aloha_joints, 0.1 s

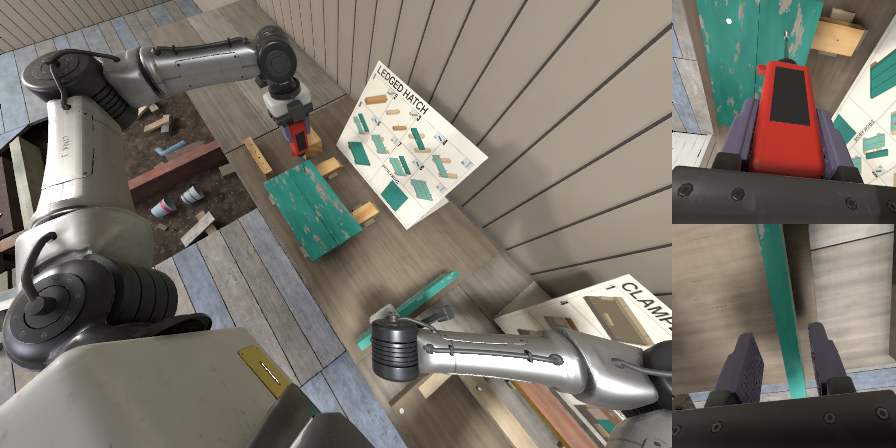R joints 85 18 -117 143 54 -91 -35, 280 -73 151, 29 -7 -96, -26 -96 0, 42. L joints 89 72 -91 105 97 -86 107, 471 410 265, -4 -13 -99, 96 -27 0, 42. Torso joints 349. Base. Head 41 68. Camera 204 38 713, 29 25 -93, 66 -75 0
[1.555, 1.256, -1.584, 1.824, 1.693, -1.505, 1.865, 0.45, 1.488, 0.319, -2.040, 2.488, 0.942, -1.586, -0.614, 0.45, 0.349, 0.000, 0.000, 0.000, 0.719, 1.183]

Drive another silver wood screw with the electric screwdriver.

[1.542, 1.256, -1.593, 1.831, 1.677, -1.486, 1.865, 0.33, 1.489, 0.321, -2.040, 2.493, 0.944, -1.588, -0.612, 0.45, 0.348, 0.000, 0.000, 0.000, 0.718, 1.183]
